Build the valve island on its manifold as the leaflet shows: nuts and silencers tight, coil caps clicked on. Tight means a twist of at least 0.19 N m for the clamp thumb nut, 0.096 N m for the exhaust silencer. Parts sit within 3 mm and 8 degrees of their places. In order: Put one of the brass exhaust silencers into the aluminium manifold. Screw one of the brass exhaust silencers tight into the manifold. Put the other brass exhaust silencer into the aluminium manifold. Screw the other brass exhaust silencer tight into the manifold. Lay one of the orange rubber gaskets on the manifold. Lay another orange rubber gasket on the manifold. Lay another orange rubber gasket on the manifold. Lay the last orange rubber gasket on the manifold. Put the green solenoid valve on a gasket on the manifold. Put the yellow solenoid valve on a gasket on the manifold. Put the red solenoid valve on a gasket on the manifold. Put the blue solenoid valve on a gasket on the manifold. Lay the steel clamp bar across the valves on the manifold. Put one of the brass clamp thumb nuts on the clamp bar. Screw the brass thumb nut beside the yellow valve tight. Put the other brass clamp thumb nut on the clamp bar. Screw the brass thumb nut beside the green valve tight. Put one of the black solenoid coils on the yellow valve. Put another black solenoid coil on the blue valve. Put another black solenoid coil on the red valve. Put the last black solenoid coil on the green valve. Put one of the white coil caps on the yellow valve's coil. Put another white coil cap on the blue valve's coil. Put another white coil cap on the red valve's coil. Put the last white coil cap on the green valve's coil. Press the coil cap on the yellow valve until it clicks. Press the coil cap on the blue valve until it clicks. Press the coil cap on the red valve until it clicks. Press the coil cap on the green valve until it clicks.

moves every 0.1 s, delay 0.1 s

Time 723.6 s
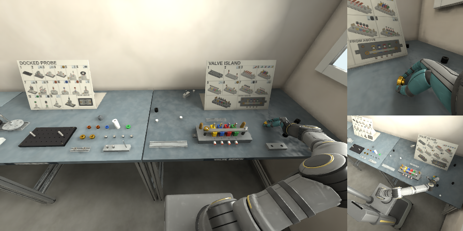C544 R634634372454572552574499567013t512522604i513558605m505537555e587573276

Rt500492500i500507500m500499503
Ri500506500m500499504
Rm500500505
Rt501497500m500500504
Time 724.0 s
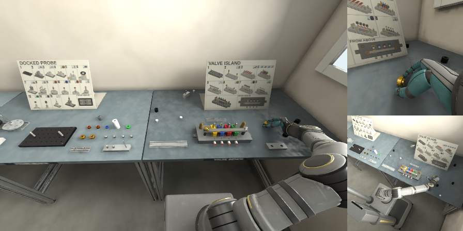C544 R634634372454572552574499567023t512515604i513564605m505536558e587573276

Rm500500503
Rm500500502
R500498501
R500493501m500500501
R500488501
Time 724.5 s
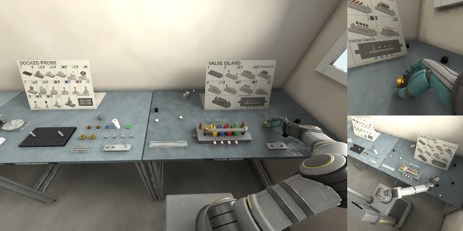C544 R634634372454572552574499567025t513513604i513565605m505537562e587573276

R499482500
R499477500
R500473500
R500474501497500497500
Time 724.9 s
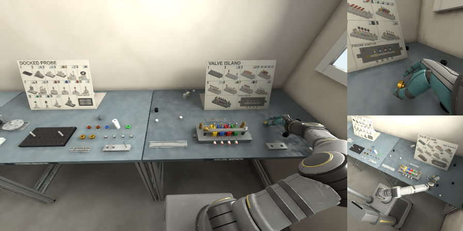C544 R634629372454572552574499567025t513513604i513565605m505537562e586571276

R499482501492500493500
R498488502488500488500
R498493502485500486500
R498494502484500485500
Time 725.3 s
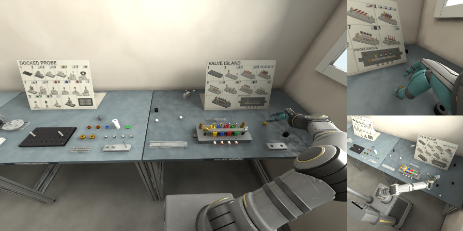C544 R634623372459578547574499568025t513513604i513565605m505537562e581567278

R498494502484500485500
R498494502484500484500
R498495502484500484500
R497495502484500484500
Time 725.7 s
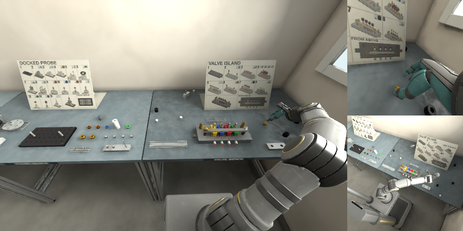C544 R634621372474591531573498568025t513513604i513565605m505537562e574564283

R497495503484500485500
R498495503484500485500
R498496503484500485500
R499497502486500487500
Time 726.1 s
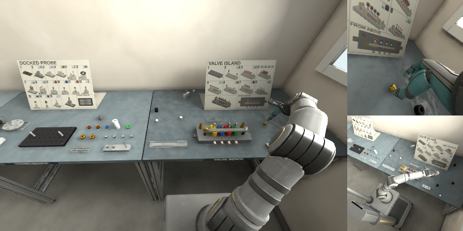C544 R634620372490599513573498568025t513513604i513565605m505537562e568562289

R499497501
R500499500496500496500
hold
hold
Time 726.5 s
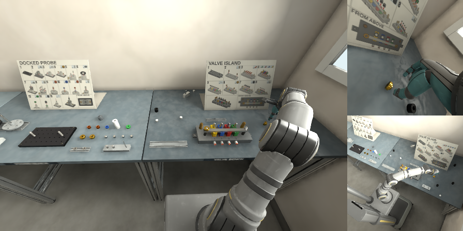C544 R634619372501600501573498569025t513513604i513565605m505537562e565563292

hold
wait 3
R496502503495500495500
R493504507490499490500
R490506510485499486500
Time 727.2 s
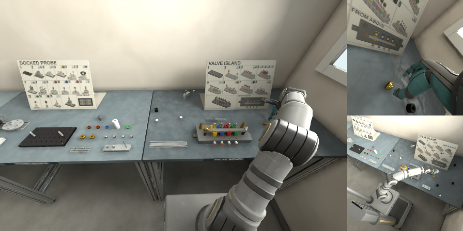C544 R634619372503600500573498569025t513513604i513565605m505537562e564562293

R490506510484499484500
R490506510484499483500
R490506509484499483500
R490506509484499484500
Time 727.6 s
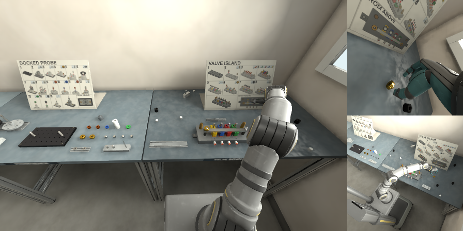C544 R631621374519597483571498570025t513513604i513565605m505537562e559565299

R490506509484499484500
R490507509484499484500
R490507509484499484500
R490507509484499484500
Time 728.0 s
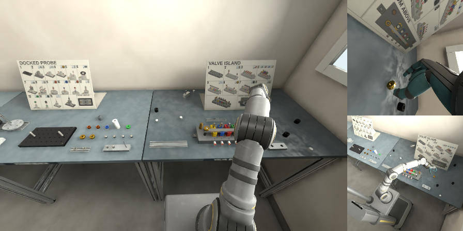C544 R628623377537587466570498571025t513513604i513565605m505537562e554569306

R491506509485499484500
R494504507489499489500
hold
R499500501498500498500
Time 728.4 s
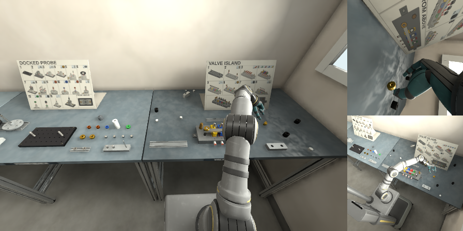C544 R626625379551572453569499572025t513513604i513565605m505537562e550575312

hold
hold
hold
hold
hold
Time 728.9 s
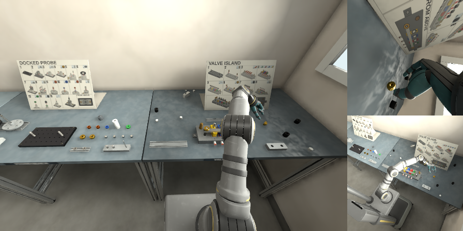C544 R625625380552570451569499572025t513513604i513565605m505537562e549576313

hold
R504503497500503500500
R507507495500506500500
R510510493500508500500
R510511493500508500500
R510512492500506500500
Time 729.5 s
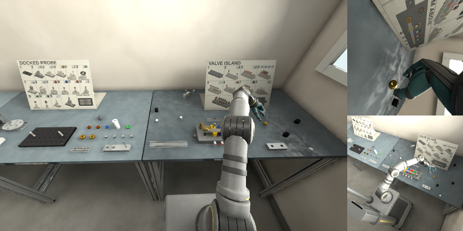C544 R628627378549570448574499568025t513513604i513565605m505537562e550577314

R509513492
R509514492
R508513493
R506510494
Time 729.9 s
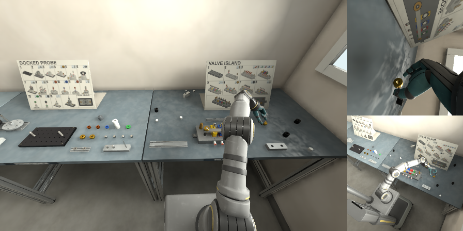C544 R631632375547570446576499565025t513513604i513565605m505537562e552579315

R504507496
hold
hold
R501500500
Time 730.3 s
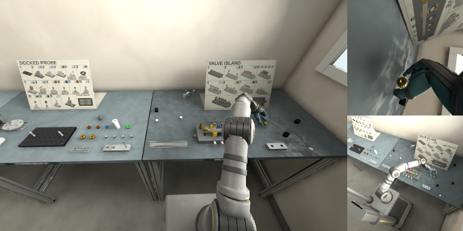C544 R632634374547570446576499565025t513513604i513565605m505537562e552580315

Rt500503500i500497500
Rt500505500i500495500
Rt500505500
Rt500505500i500495500
Rt500504500i500495500
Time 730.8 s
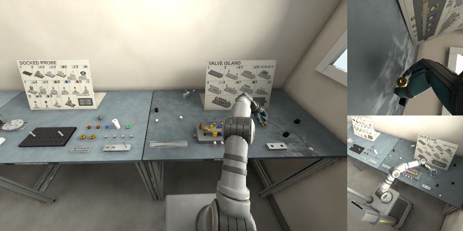C544 R632634374547570446576499565019t513517605i513561605m505537562e552580315

Rt500504500i500495500
Rt500504500i500495500
Rt500504500i500495500
Rt500502500i500499500
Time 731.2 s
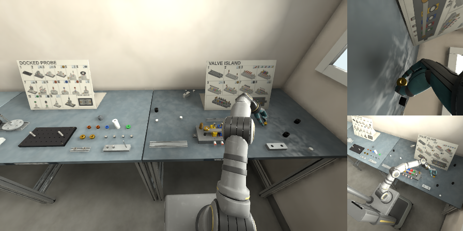C544 R632634374547570446576499565013t513521605i513556606m505537562e552580315

Rt500504499i501496499
Rt500508498i501492498m500500498
Rt500511497i501489497m500500497
hold
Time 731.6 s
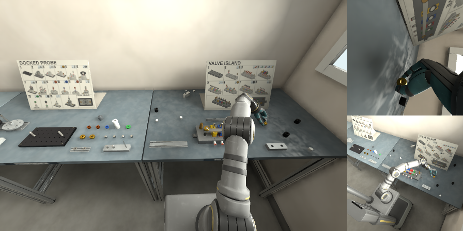C544 R632634374547570446576499565011t513522604i513555605m505537561e552580315

Rt501511497i502488496m500500497
Rm500500497
Ri502488497
Ri501489497m500500497
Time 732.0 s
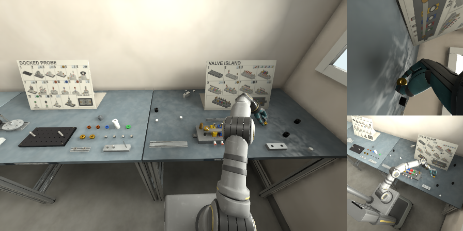C544 R632634374547570446576499565011t513522604i513554605m505537558e552580315

hold
hold
R500497500m500500498
R500494499
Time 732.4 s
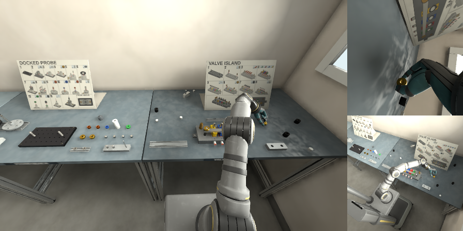C544 R632634374547570446576499565011t513523604i513554605m506537555e552580315

R500489499
R500483499m500501498
R501473500
R501464500501500501500
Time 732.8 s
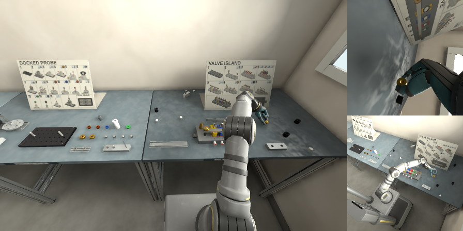C544 R632630374547570446576499565011t513523604i513554605m506537553e552578315

R501469499506500506500
R501480498511499511500
R502490498515498515500
R502494498517498517500
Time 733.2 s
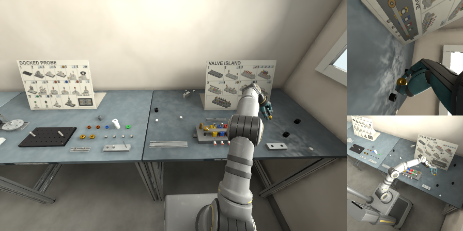C544 R632621373542577452576499565011t513523604i513554605m506538552e553574311

R502496498517498517500
R502496497518498518500
R502496497518498518500
R502496497518498518500
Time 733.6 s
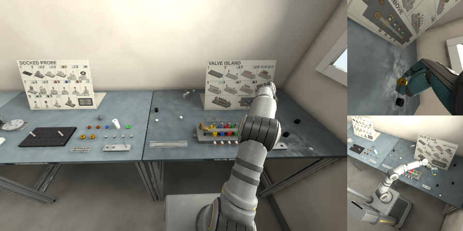C544 R632621373523593473574501567011t513523604i513554605m506538552e559567303

R502497498517498517500
R502497498517497517500
R503497498517497517500
R503498497518498518500
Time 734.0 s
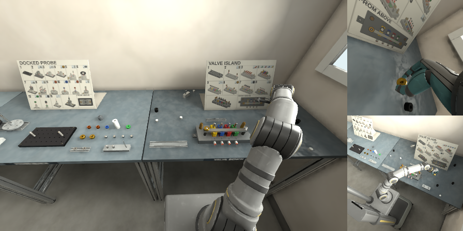C544 R632620373507599490572502569011t513523604i513554605m506538552e562565297

R503498498518498518500
R502499497518498518500
R502499498517498517500
R502499498517498517500
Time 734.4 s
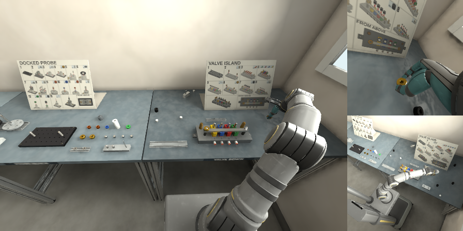C544 R632620373487599510570502571011t513523604i513554605m506538552e568564291

R502500498517498518500e524507480
R502500498518498518500
R503499498518498518500
R503500499518497518500
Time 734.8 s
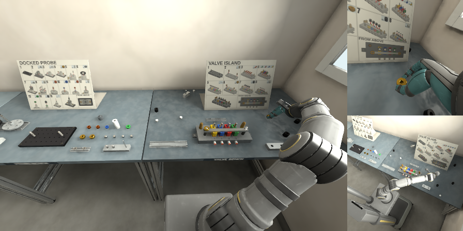C544 R632619373468590529568501573011t513523604i513554605m506538552e575565285

R503500499518497517500
R502500499517498516500
R501500499512499512500
hold
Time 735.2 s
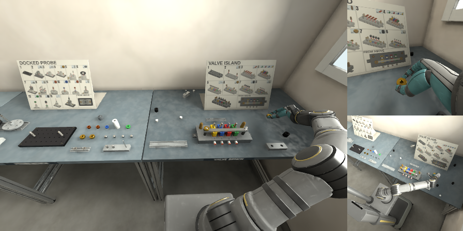C544 R632619373451575545566499575011t513523604i513554605m506538552e583569279

hold
Rt499511498
hold
hold
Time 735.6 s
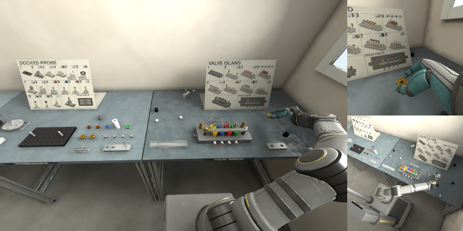C544 R632619373448571547566499575011t512523604i513554605m506538552e585571278

hold
hold
Rt502511497
hold
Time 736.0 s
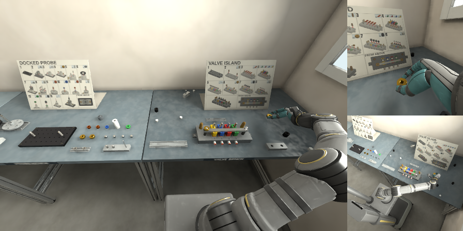C544 R632619373448571547566499575011t511523605i513554605m506538552e585571278

hold
R499510500498500497500
R499520501497500494500
R498529501495500491500
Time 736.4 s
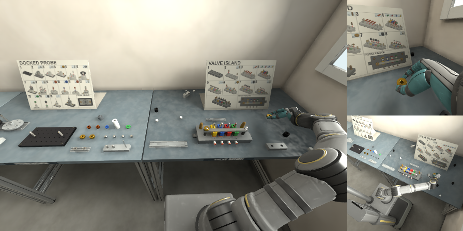C544 R632620373449572546566499575011t512523605i513554605m506538552e585571278

R499529501495500491500
R499521501496500493500
hold
R500503500
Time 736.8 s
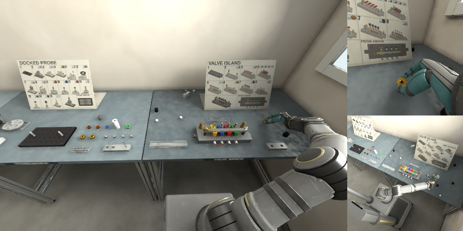C544 R632629373456579542566496575011t512523605i513554605m506538552e585571279

hold
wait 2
R499504500
R499508500
R499510500
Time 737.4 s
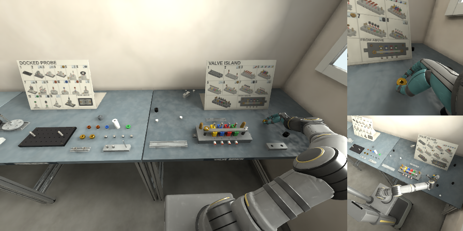C544 R632630373456579542566496575011t512523605i513554605m506538552e585571279

R500508501
R500506501
R500505501
hold
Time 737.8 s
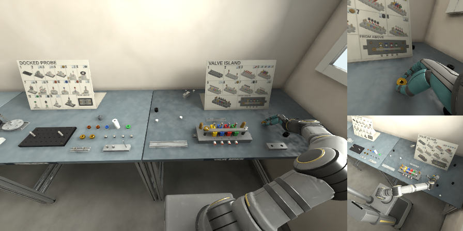C544 R632633373456579542566496575011t512523605i513554605m506538552e586572279

R500502500t501508498i501492498
Rt500503499i500497499
Rt499499500i500501500
Rt499498500i500501500
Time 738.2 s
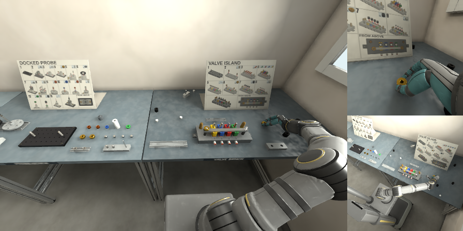C544 R632634373456579542566496575011t513523604i512555605m506538552e586573279

Rt499498500i500501500
Rt500497500i500502500
Rt500495500i500506500m500500502
Rt500492500i500509500m500499505
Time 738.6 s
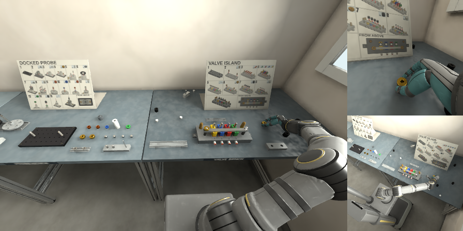C544 R632634373456579542566496575015t512520605i512557605m506538552e586573279

Rt500494500i500507500m500498506
Rm500499506
Rm500500505
hold
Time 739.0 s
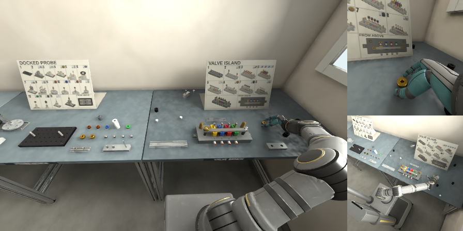C544 R632634373456579542566496575025t512514605i512565606m506536559e586573279

Rt501500500m500500502
R500496501
R500491500
R499484500m500500501
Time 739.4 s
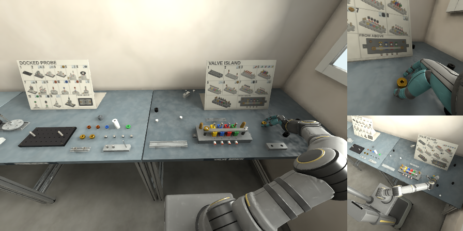C544 R632633373456579542566496575025t513513604i512565606m506536562e586573279

R499479500
R499474501
R500473501499500499500
R499477501495500495500
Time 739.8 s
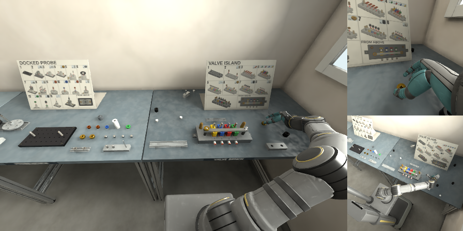C544 R632626373456579542566496575025t513513604i512565606m506536563e584571279

R498485502490500489500
R497491503487500485500
R497493502485500483500
R498494502485500483500
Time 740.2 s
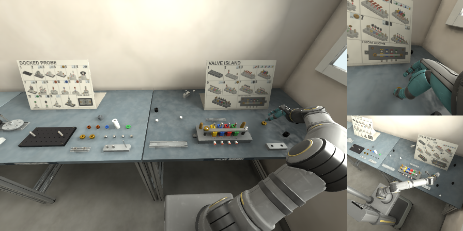C544 R632622374466588533565497576025t513513604i512565606m506536563e579567281

R498494502485500483500
R498494503485500483500
R498494503485500483500
R497494502485501483500
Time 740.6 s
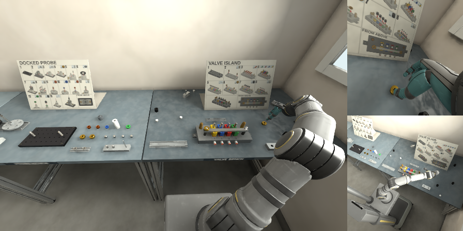C544 R632620374484597517564497576025t513513604i512565606m506536563e573564286

R498495502485501484500
R498496502490500488500
R499497501494500493500
hold
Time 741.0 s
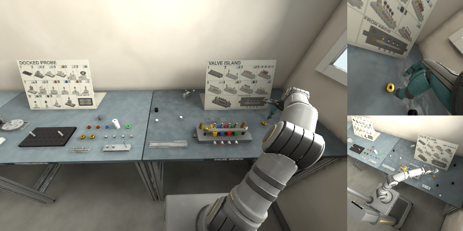C544 R632619374501600502564498576025t513513604i512565606m506536563e567563291

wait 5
Rt500499500i500501500
Rt500494501i501507501m499501510
Rt500486501i503515501m498508527
Rt500480499i504520499m498532540
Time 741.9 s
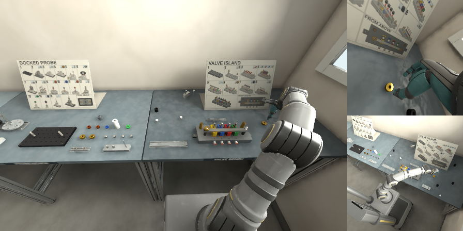C544 R632619374502600501565498576027t513512605i512567606m505536564e566563291

Rt500482498i505516498m499551533
Rt500488498i503510498m500540518
Rm500525502
Rm500511499
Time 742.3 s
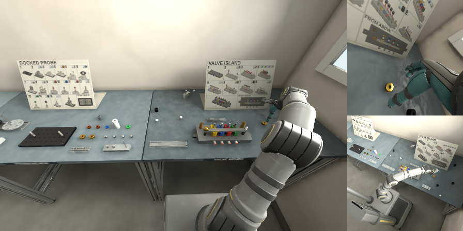C544 R632619374502600501565498576079t513491604i517588605m503578607e566563291

Rm500507499
R500502500500492500500t500505501i500494501m500494500
R500504501500478500500t500511501i500489501m500489500
R500506500500465500500t500513501i500489500m500489500
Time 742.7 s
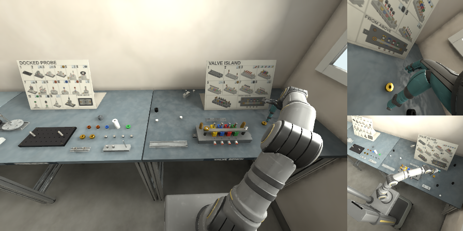C544 R632619374502600501563498577081t513490604i517586605m503587606e566563291

R500506500500457500500t500513500m500489500
R500507500501457501500t500511500i500494499m500488500
R499506500501461501500t500511500i500490500m500489500
R499505500501470501500t500505500i500496500m500499499
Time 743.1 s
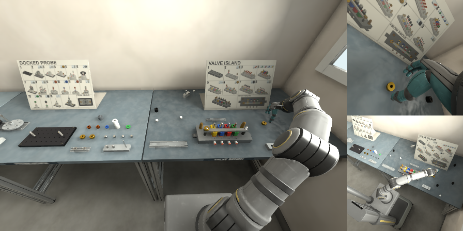C544 R631621374502600501525499597055t513506605i517575605m503572606e576567288

Rt500501500m500498500
R500501500t500502500i500497500m500498500
R500500500500498500500i500497500m500497500
Rt500501500i500498500
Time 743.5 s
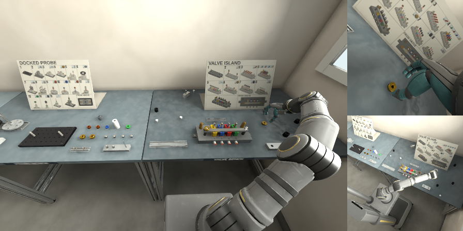C544 R631622374501600502499498600044t513511605i517568605m503567605e581573289

R500500500t500502500i500499500m500499500
Rt500501500i500499500
Rt500504500i500497500m500499500
Rt500501500i500499500
hold
Rt500499500
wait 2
R499510500
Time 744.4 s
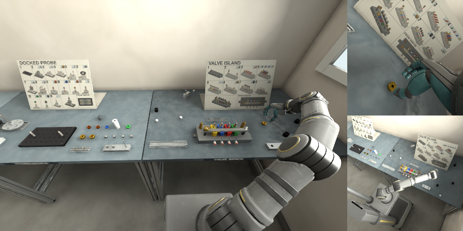C544 R631622374501600502498498600039t513514605i517565605m503565605e581573289

R499519499
R499523499
R500520499
R500517500
